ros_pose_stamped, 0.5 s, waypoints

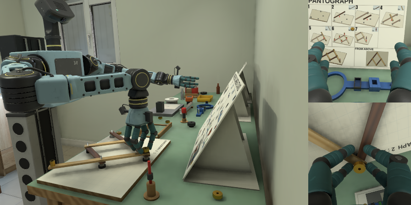R 498 -240 43, 0 0 -100, 48 88 0, 13, tips 19 -15 131, 19 14 130, -19 19 130, -19 -20 131. L 646 464 165, 98 -14 -13, -14 -99 0, 112, tips 19 66 131, 19 -66 131, -19 -66 131, -19 66 131. Base. Camera 701 -894 326, -22 95 -20, 98 21 -5
right_pose: {position: {x: 0.4982, y: -0.2404, z: 0.0430}, orientation: {x: -0.250, y: -0.968, z: 0.002, w: 0.001}}
right_gripper: {position: 0.0127}
right_thumb: {thumb_x: 0.0187, thumb_y: -0.0151, thumb_z: 0.1308}
right_index: {index_x: 0.0186, index_y: 0.0139, index_z: 0.1303}
right_middle: {middle_x: -0.0186, middle_y: 0.0189, middle_z: 0.1304}
right_ring: {ring_x: -0.0186, ring_y: -0.0199, ring_z: 0.1305}
left_pose: {position: {x: 0.6458, y: 0.4635, z: 0.1650}, orientation: {x: 0.748, y: -0.051, z: 0.660, w: 0.047}}
left_gripper: {position: 0.1117}
left_thumb: {thumb_x: 0.0186, thumb_y: 0.0661, thumb_z: 0.1310}
left_index: {index_x: 0.0186, index_y: -0.0661, index_z: 0.1310}
left_middle: {middle_x: -0.0186, middle_y: -0.0661, middle_z: 0.1310}
left_ring: {ring_x: -0.0186, ring_y: 0.0661, ring_z: 0.1310}
base: {forward: 0.0000, left: 0.0000, turn_left: 0.000}

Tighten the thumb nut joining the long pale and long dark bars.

right_pose: {position: {x: 0.4977, y: -0.2429, z: 0.0427}, orientation: {x: -0.207, y: -0.978, z: 0.002, w: 0.002}}
right_gripper: {position: 0.0375}
right_thumb: {thumb_x: 0.0187, thumb_y: -0.0265, thumb_z: 0.1309}
right_index: {index_x: 0.0186, index_y: 0.0271, index_z: 0.1312}
right_middle: {middle_x: -0.0186, middle_y: 0.0266, middle_z: 0.1309}
right_ring: {ring_x: -0.0186, ring_y: -0.0271, ring_z: 0.1309}
left_pose: {position: {x: 0.6456, y: 0.4634, z: 0.1651}, orientation: {x: 0.748, y: -0.051, z: 0.660, w: 0.047}}
